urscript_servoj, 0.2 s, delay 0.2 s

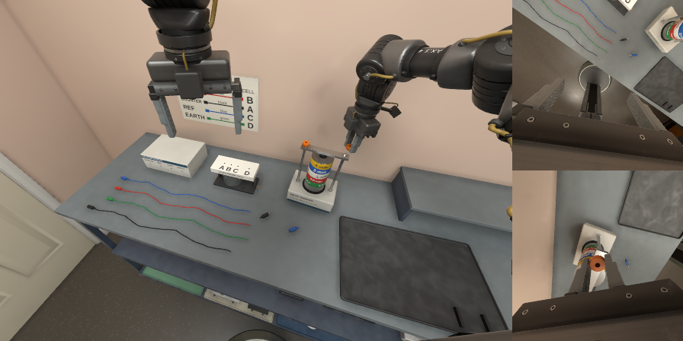R joints 111 27 -132 64 -69 30 -149, 640 -374 305, 0 0 -100, -100 -9 0, 25. L joints 157 -1 -138 102 -28 57 -164, 454 59 529, 0 0 -100, 0 -100 0, 110. Torso joints 924. Base. Camera 131 -7 741, 69 -6 -72, -9 -100 0
servoj([1.9424, 0.4740, -2.2989, 1.1233, -1.2089, 0.5276, -2.6092]) # right
rq_move(197) # right
servoj([2.7347, -0.0132, -2.4026, 1.7829, -0.4877, 0.9876, -2.8579]) # left
rq_move(0) # left
set_torso([0.924])
set_base([0.000, 0.000, 0.0000])

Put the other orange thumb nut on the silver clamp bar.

servoj([1.9444, 0.4771, -2.3028, 1.1364, -1.1978, 0.5248, -2.6392]) # right
rq_move(224) # right
servoj([2.7352, -0.0132, -2.4016, 1.7833, -0.4878, 0.9876, -2.8568]) # left
set_base([0.000, 0.000, 0.0002])
